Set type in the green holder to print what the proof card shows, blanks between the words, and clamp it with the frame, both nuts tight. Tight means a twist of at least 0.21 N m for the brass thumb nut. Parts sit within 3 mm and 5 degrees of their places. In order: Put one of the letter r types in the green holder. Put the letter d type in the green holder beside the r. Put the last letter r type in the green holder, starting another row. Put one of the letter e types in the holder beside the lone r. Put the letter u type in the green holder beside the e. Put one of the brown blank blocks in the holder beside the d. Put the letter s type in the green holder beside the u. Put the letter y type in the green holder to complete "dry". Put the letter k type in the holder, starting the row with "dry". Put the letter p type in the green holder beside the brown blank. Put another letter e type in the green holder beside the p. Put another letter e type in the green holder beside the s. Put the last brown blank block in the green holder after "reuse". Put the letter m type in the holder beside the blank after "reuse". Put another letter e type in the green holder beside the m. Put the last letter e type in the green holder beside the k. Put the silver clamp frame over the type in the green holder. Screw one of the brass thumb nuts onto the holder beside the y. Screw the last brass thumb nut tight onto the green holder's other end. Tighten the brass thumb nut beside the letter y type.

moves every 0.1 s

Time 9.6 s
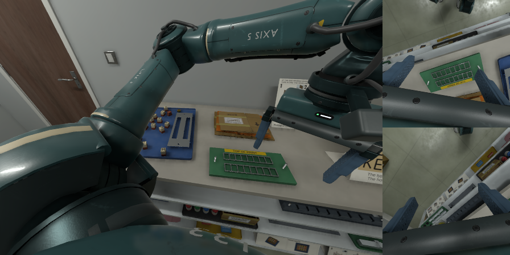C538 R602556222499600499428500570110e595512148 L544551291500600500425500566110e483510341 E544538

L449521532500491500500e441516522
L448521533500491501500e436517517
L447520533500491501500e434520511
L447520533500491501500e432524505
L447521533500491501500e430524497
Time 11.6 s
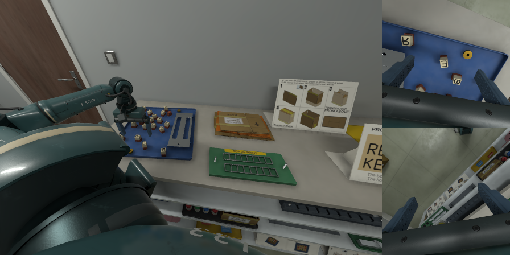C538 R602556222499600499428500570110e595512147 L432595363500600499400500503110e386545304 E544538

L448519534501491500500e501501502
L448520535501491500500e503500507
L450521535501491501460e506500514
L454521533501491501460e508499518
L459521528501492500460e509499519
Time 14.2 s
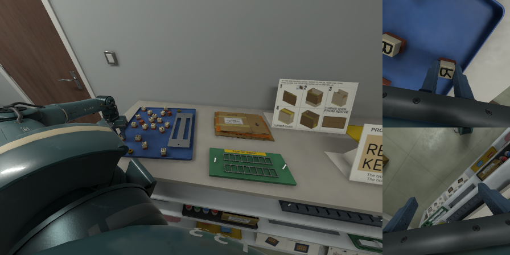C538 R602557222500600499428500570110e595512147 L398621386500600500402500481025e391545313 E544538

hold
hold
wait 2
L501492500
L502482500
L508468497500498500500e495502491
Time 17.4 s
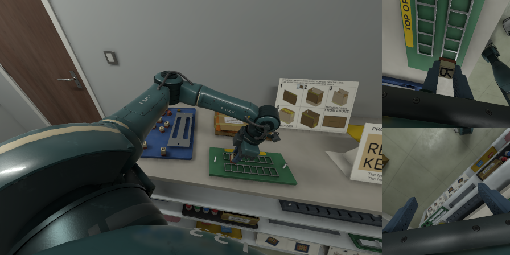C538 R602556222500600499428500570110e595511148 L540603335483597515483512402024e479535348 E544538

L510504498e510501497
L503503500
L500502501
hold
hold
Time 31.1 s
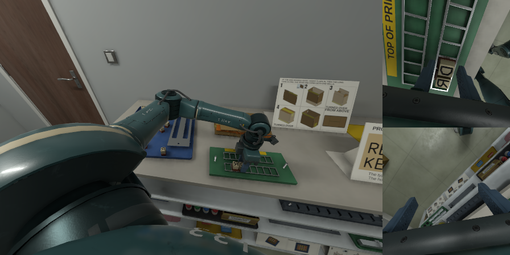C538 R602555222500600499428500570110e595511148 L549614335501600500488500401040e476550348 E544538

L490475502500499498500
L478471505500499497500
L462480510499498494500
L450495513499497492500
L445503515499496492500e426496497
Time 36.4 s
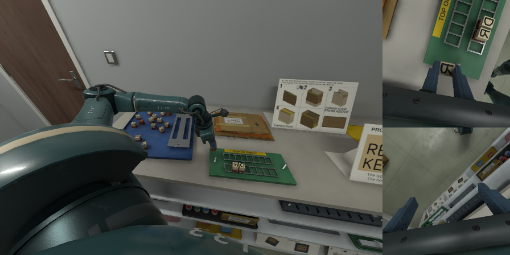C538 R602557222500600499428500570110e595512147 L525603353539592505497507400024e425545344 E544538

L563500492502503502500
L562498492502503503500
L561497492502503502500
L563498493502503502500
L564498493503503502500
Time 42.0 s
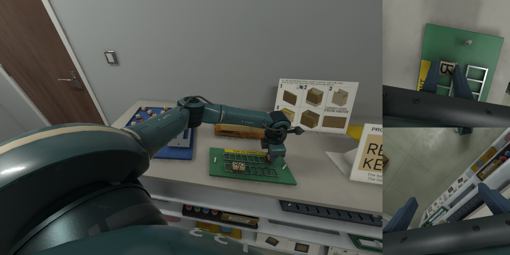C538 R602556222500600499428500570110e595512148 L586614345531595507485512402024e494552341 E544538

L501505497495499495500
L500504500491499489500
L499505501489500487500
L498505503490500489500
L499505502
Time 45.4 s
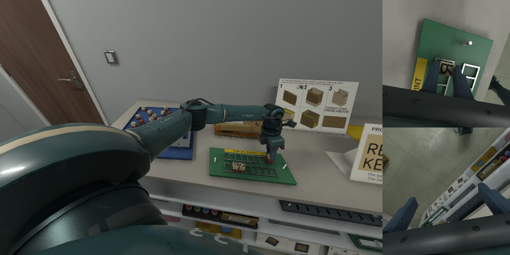C538 R602556222500600499428500570110e595512148 L585614346528595484491486401024e497554339 E544538

L501505501
L503503502
L504503503501500499500
L502504502504501494500
L500504501507501488500
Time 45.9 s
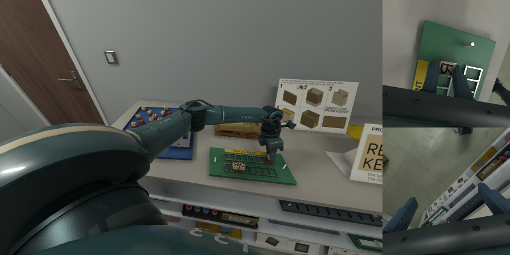C538 R602556222500600499428500570110e595512148 L586615346533594487489490401024e496555339 E544538

L498506501507501485500
L498506501506500487500
L499505501504500492500
L499504501
hold
L500504501500500500500
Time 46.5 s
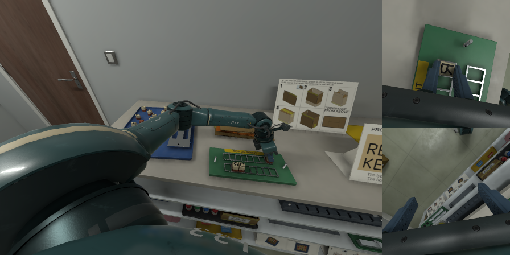C538 R602556222500600499428500570110e595512148 L585616346547588493487499401024e485558344 E544538

hold
L500504501500500500516
hold
hold
hold
hold
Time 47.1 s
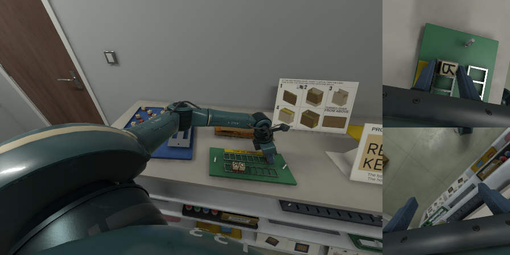C538 R602556222500600499428500570110e595512147 L585617346547588493488499401040e485558344 E544538

hold
L500498500
L500491501
L498483502
L487474506500498501500
L473471511500495502500
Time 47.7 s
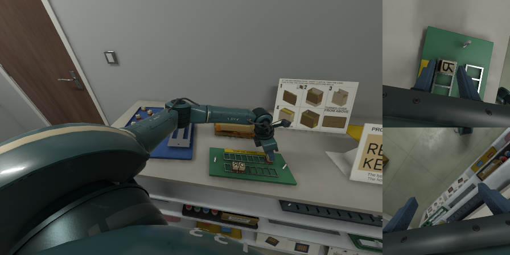C538 R602556222499600499428500570110e595512148 L583610347547588494489499401040e482555345 E544538

L457481518499492502500
L446495523499490502500
L440502526499490503500e445494508
L439503526499490503500e446493504
L438503526499489503500e447494500
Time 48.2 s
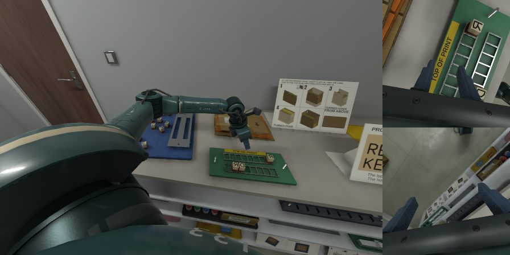C538 R602556222499600499428500570110e595512147 L559606358544590500504498400040e457550350 E544538

L439504526498489504500e449495496
L441503526498489504500e455492494
L443503525499490503500
L442502525499490503500
L440502525499489503500
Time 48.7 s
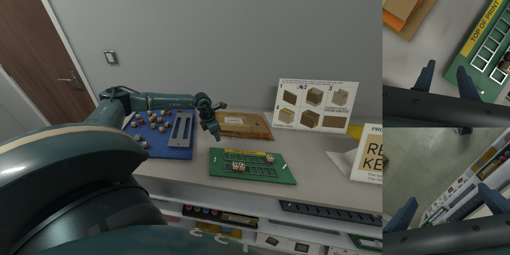C538 R602556222499600499428500570110e595512148 L524607373538592507525497403040e432547347 E544538

L439501526499489503500
L437501527499489504500
L438502525499489504500
L440501524499490503500
L440501526499489503500
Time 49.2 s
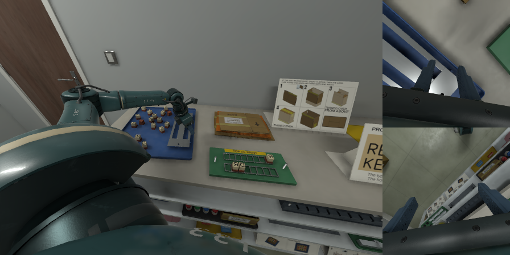C538 R602556222499600499428500570110e595512147 L495608385532594512543497410040e413543338 E544538

L439501527499489503500
L440501526499489503500
L440501526499489503500
L443503525499490503500
L449506523500491503500
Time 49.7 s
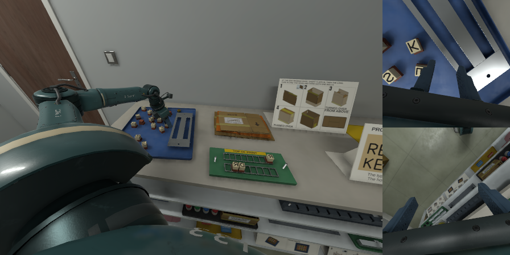C538 R602556222500600499428500570110e595512148 L460608400524596516561498421040e405540331 E544538

L466511514500494502500
L483514507500497502500
L494510502500499501500
hold
hold
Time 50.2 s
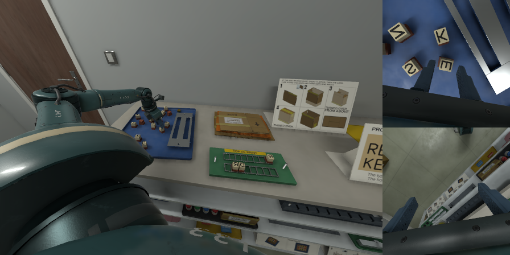C538 R602556222500600499428500570110e595512147 L450613404520596517566499425040e404540331 E544538

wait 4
L501499500
hold
hold
hold
L500504500
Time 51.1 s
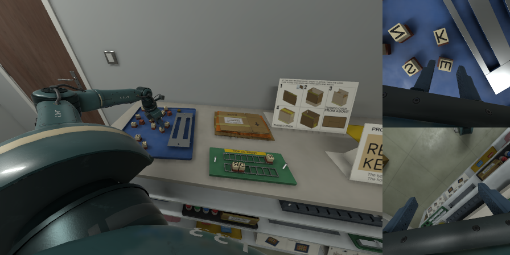C538 R602556222500600499428500570110e595512148 L450613404520596517566499425040e405540331 E544538

L501508501
L501512501
L501514501
L500513500
L500510500
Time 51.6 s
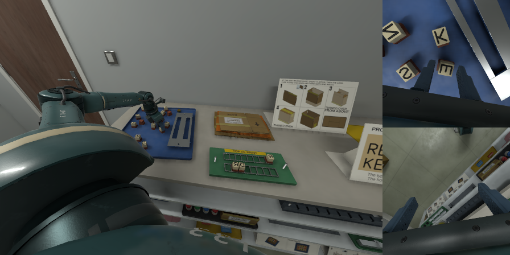C538 R602556222500600499428500570110e595512147 L451618405520596517566499425040e406542332 E544538

L500505500
hold
hold
L500500500500501500471
hold
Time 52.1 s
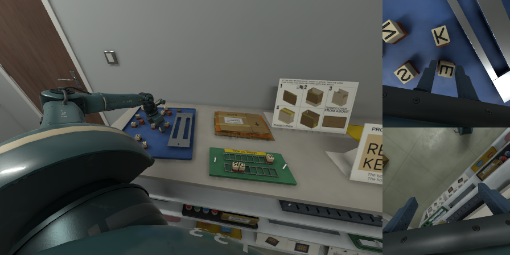C538 R602556222500600499428500570110e595512148 L451620405520596517565499424030e406542332 E544538

L500500500500500500500
hold
hold
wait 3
L501492500
L503482500
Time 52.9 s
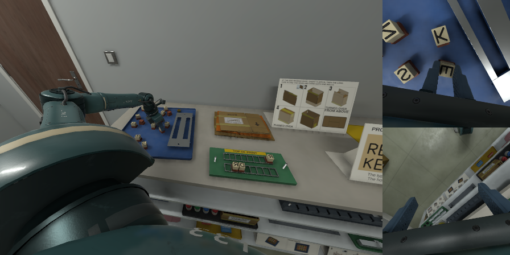C538 R602556222500600499428500570110e595512147 L451619405520596517565499424024e406542332 E544538

L509468497501501500500
L518460492501503500500
L533468485501506499500
L546482479501509498500
L553494477502510498500
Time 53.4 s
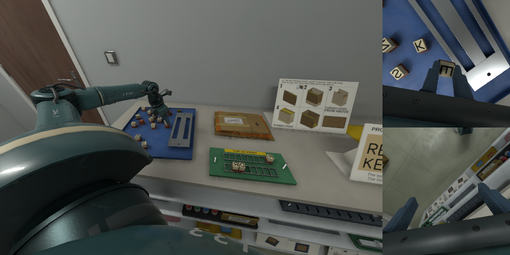C538 R602556222500600499428500570110e595512148 L464604399523596517559500419024e405540331 E544538

L556498476502511498500
L558500473502511498500
L558499473502511498500e518504515
L557499474503511497500e521503516
L556499475503511497500e524504516
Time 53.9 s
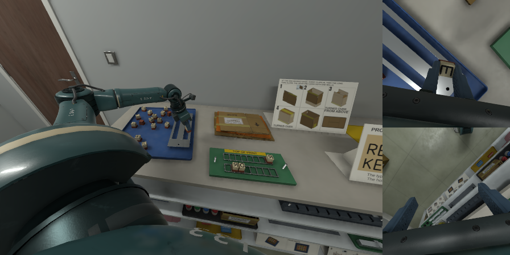C538 R602557222500600499428500570110e595512147 L494603385530594516542502409024e414543338 E544538

L555500475502511498500e528505517
L556499475502510498500e532506517
L556498474502510498500
L555498474502511498500
L556499473502511498500
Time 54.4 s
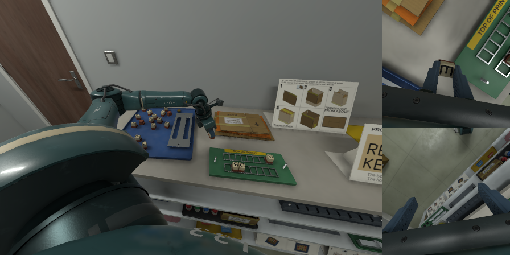C538 R602556222500600499428500570110e595512148 L524602372536592513523505403024e431546347 E544538

L557501472502510498500
L558501472503511497500
L558499473503511497500e547504506
L557498474503511498500e550502503
L556498475503510498500e550502500
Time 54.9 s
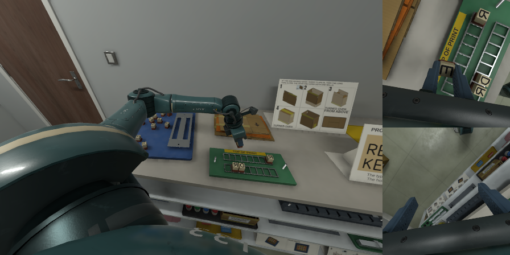C538 R602557222500600499428500570110e595512147 L555603357542590510504509400024e457550351 E544538

L554500474502510498500e547502497
L549500476502509498500
L536502482501507498500
L522505489501504498500
L509505497
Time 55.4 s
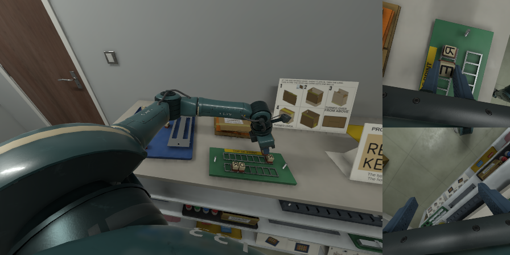C538 R602556222500600499428500570110e595512148 L576603346545589506490512401024e477551348 E544538

L502503501
hold
hold
hold
L499507501500500501500
L499515502
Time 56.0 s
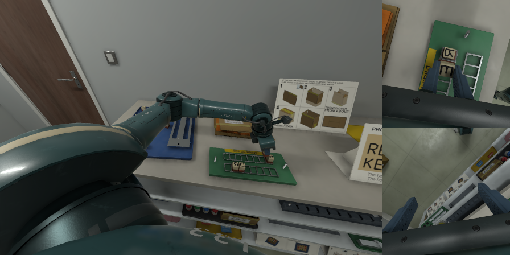C538 R602556222500600499428500570110e595512148 L577604346546589507490512401024e477551348 E544538

L500518501
L502516500
L503512500
L502509500
L501506501
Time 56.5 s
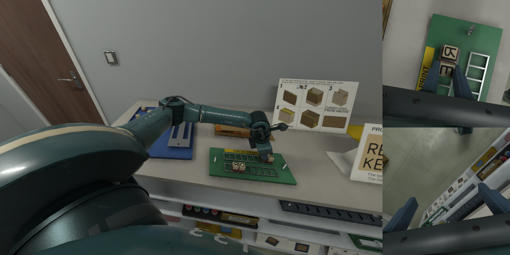C538 R602556222500600499428500570110e595512148 L578612347545589507490512401024e478555347 E544538

L500505500
L498503498
L496502497500500501500
L498503499497500507500
L500506501494501513500
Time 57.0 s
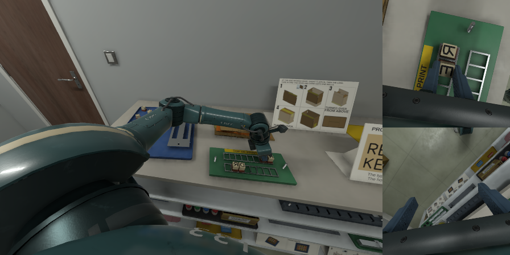C538 R602556222500600499428500570110e595512148 L577614346543590505490511401024e480555346 E544538

L502507503493501515500
L502507503493500513500
L501503503496500508500
hold
L500501501
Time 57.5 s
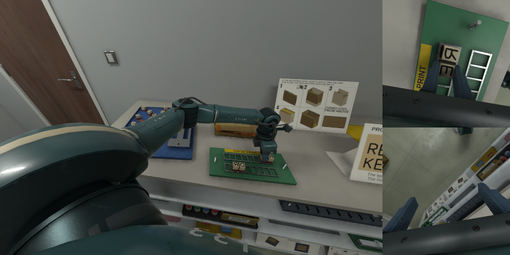C538 R602556222500600499428500570110e595512148 L578616347526597496487499401024e490554343 E544538

hold
L500501501500500500516
hold
hold
hold
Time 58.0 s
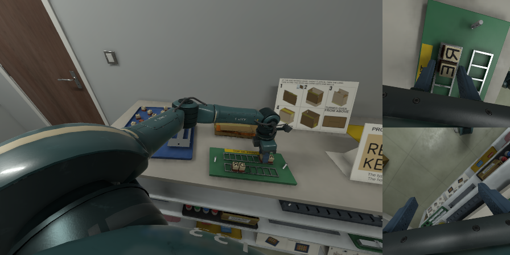C538 R602556222500600499428500570110e595512147 L578616347526597496488499401040e490554342 E544538

hold
hold
L500499500
L500495500
L500490500
L500482500
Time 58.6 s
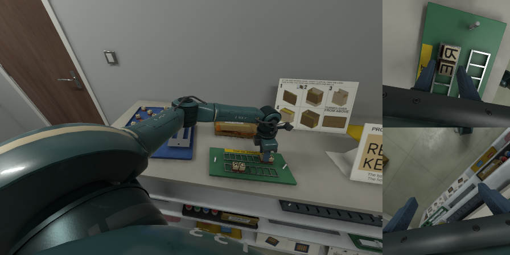C538 R602556222500600499428500570110e595512148 L578613347526597496487499401040e490553343 E544538

L500476501
L500477501
L500485500
L501493500
hold
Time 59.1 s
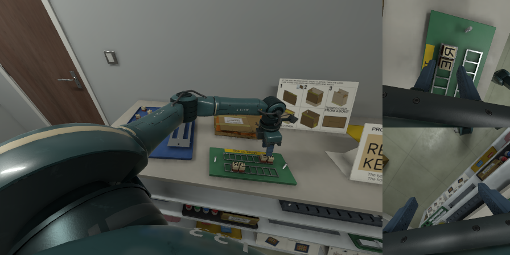C538 R602556222500600499428500570110e595512148 L578605347526597496488500401040e489549344 E544538

hold
hold
B499502498
B498506491
B495512480
B492518468
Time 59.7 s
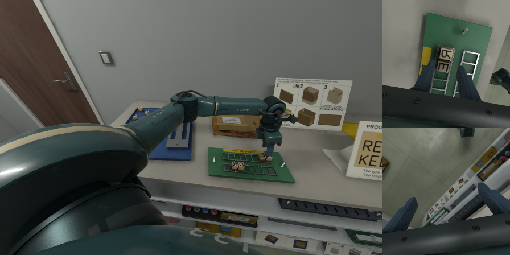C538 R602556222499600499428500570110e597512148 L578605347525597496487499401040e489549343 E544538

B490523459
L499499499 B489528452
B488533445
B487535441
B486536438
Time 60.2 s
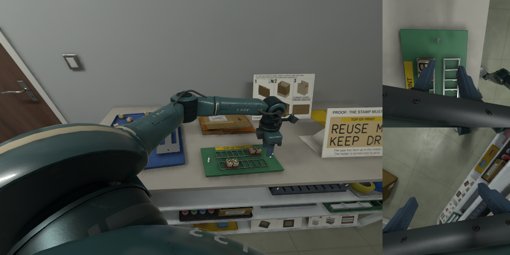C538 R602556222500600499428500570110e599512149 L579605347526597496487499401040e489549343 E544538

B486537437
B486537437
B487535441
B489531447
B490526454
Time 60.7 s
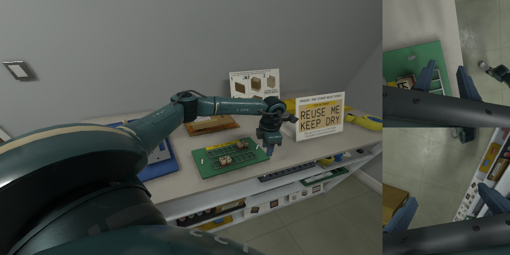C538 R602556222500600499428500570110e598512149 L579605347526597496487500401040e489549343 E544538

B491522462
L500500500 B493517471
B496510482
B498504492
hold
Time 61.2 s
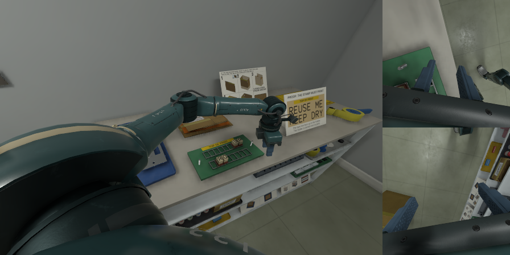C538 R602556222500600499428500570110e595512147 L578605347526597496487499401040e489549344 E544538

hold
hold
hold
hold
L492500502500496501500
L481500504499492501500
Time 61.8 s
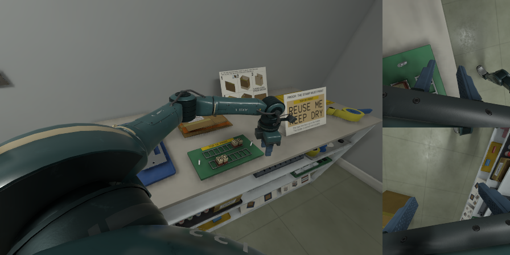C538 R602556222499600499428500570110e595512148 L577605347525597497490499401040e488549344 E544538

L466500507498485502500
L453501509497478503500
L443502511496474504500
L439502511496473504500
L436500512496472505500
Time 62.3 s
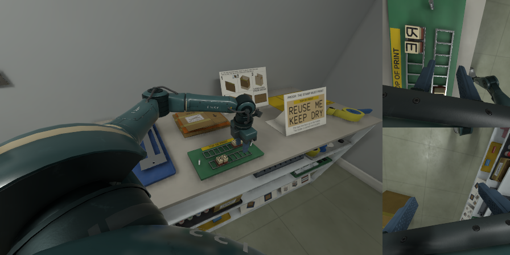C538 R602556222499600499428500570110e595512147 L549605353520598501533495406040e466549350 E544538

L437499511496472505500
L436500510496471505500
L436501510496471505500
L436501510496471505500
L436502510496471505500
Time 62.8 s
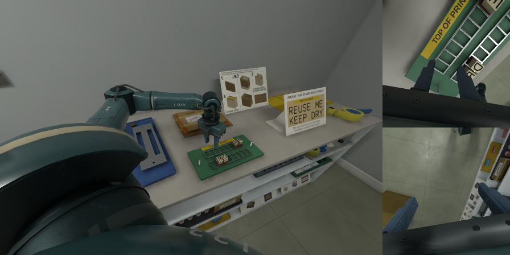C538 R602556222499600499428500570110e595512147 L518605358512599503573493432040e438546348 E544538

L436503510496471505500
L437503511496472504500
L437502510497472504500
L437501509498472504500
L436500509499472505500
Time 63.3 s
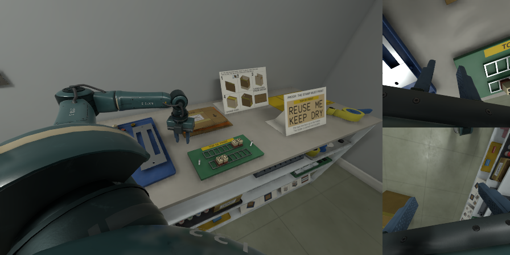C538 R602556222499600499428500570110e595512147 L481606363503600501599497483040e413542337 E544538

L437499509499472504500
L437499510500472504500
L437500510501471504500
L437500510501472504500e475493471
L436501511501472504500e479494472
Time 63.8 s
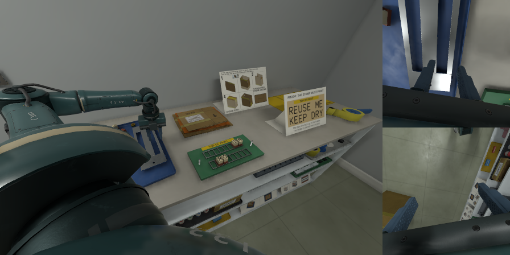C538 R602556222499600499428500570110e595511148 L447606368496600502594504535040e396536321 E544538

L437502513502472505500e483496476
L439503513503472505500
L440502512504471505500
L439501511504472505500
L437500510504472505500
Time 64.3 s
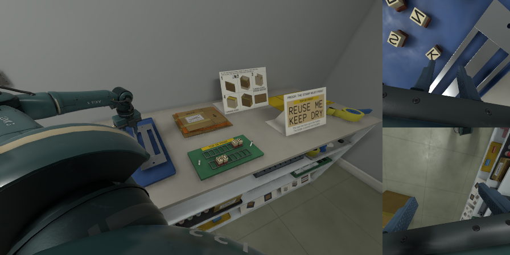C538 R602556222500600499428500570110e595512148 L415607374486599503563507577040e389534310 E544538

L435501510504472505500e494500488
L436502510504472504500
L437502510504472504500
L437500510504472505500
L438500510504472505500
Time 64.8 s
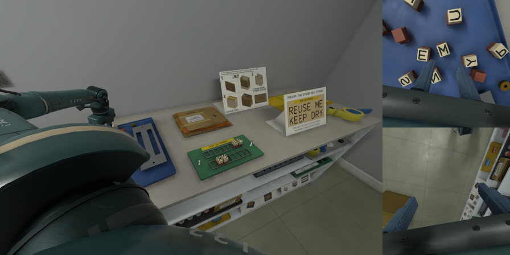C538 R602556222500600499428500570110e595512148 L385608379479598500521504598040e388533308 E544538

L442503509504473505500
L449507507503477504500
L465512504502485503500
L483514502501493502500
L495509501
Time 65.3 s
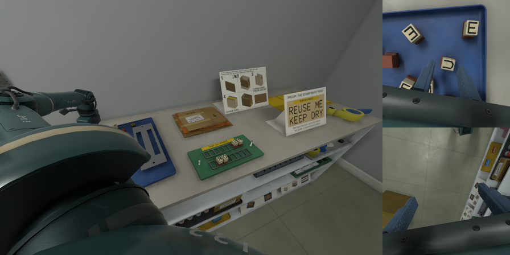C538 R602556222500600499428500570110e595512147 L362613381474596496485500599040e391536315 E544538

L500503501
L501500501501500500500
hold
L500500500500500500500
hold
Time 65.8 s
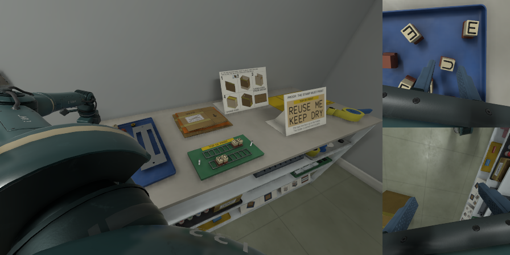C538 R602556222500600499428500570110e595512148 L363613382474596497485500599040e391536315 E544538

L498503501
L496506503
L497511503
L499514501
L500513500
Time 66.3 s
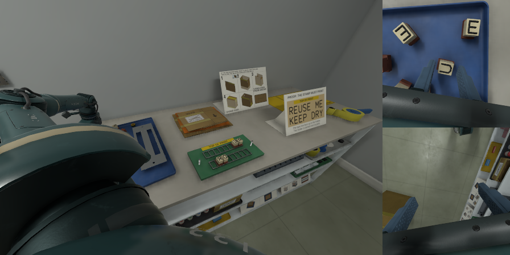C538 R602556222500600499428500570110e595512147 L362617382474596496486500599040e393537317 E544538

L499510500e501505503
hold
hold
hold
L500500500500500500471
hold
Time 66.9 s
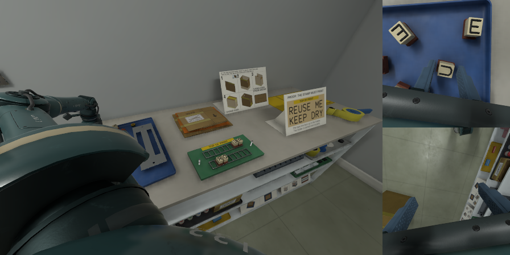C538 R602556222500600499428500570110e595512148 L361619383474596496485500599035e394538318 E544538

hold
hold
hold
hold
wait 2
L501492500
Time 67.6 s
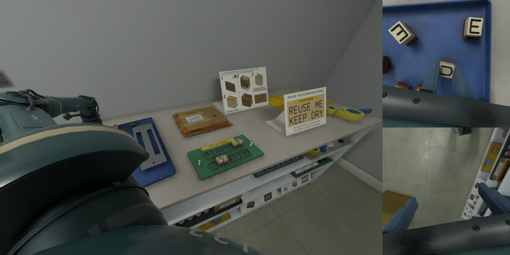C538 R602556222500600499428500570110e595512148 L361619383474596496486500599024e394538318 E544538

L502483500500501500500
L509469499500504499500
L519461498500509499500
L537468496500517498500e487491476
L553483495499524497500e489496478
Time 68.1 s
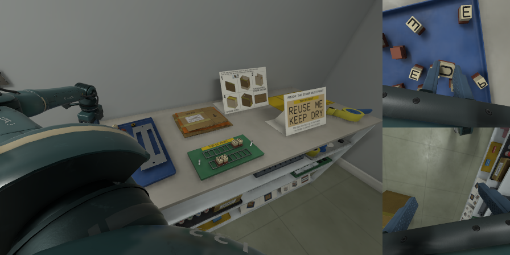C538 R602556222500600499428500570110e595512148 L370605382475597500500500600024e389534310 E544538

L562494495499528496500
L565499495499529496500
L566501494499530496500
L566501494499530496500
L564500494500530495500e501503502
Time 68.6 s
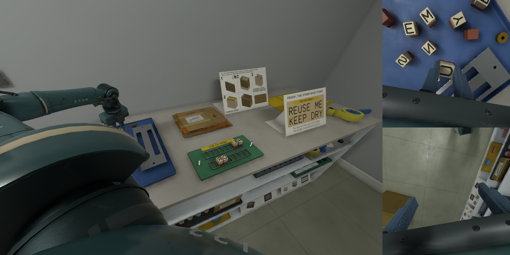C538 R602557222500600499428500570110e595512148 L406604379485598511554499584024e387533306 E544538

L564500494500530495500e503506507
L564500493500529496500
L565500493500529497500
L565501493501529498500
L566500495502529498500
